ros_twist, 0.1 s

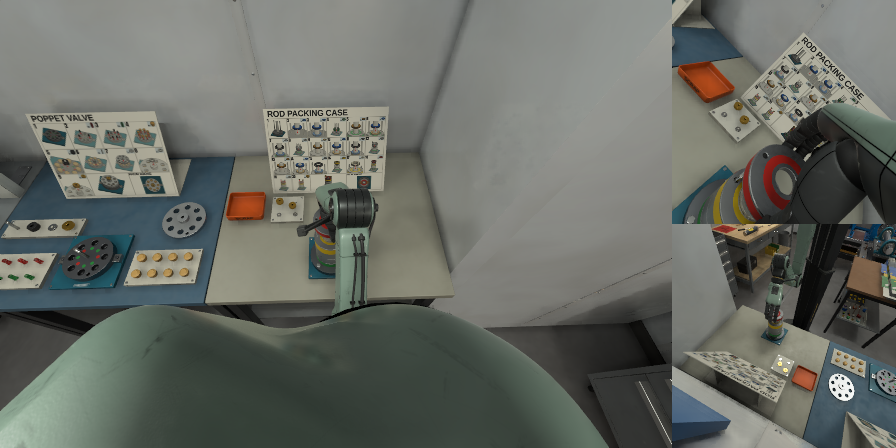R 428 291 219, 3 0 -100, 66 76 2, 88, tips 21 5 149, 27 112 150, 5 112 150, -16 106 145. Base. Head 34 58. Camera 87 39 878, 44 30 -85, 56 -83 0

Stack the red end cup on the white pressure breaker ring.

twist: {linear: {x: -0.030, y: -0.009, z: -0.035}, angular: {x: -0.01, y: 0.00, z: 0.15}}
gripper: {position: 0.073}
thumb: {thumb_x: 0.000, thumb_y: 0.000, thumb_z: 0.000}
index: {index_x: 0.000, index_y: 0.000, index_z: 0.000}
middle: {middle_x: 0.000, middle_y: 0.000, middle_z: 0.000}
ring: {ring_x: 0.000, ring_y: 0.000, ring_z: 0.000}
cmd_vel: {linear: {x: 0.000, y: 0.000}, angular: {z: 0.00}}
head: {pan: 0.00, tilt: 0.00}
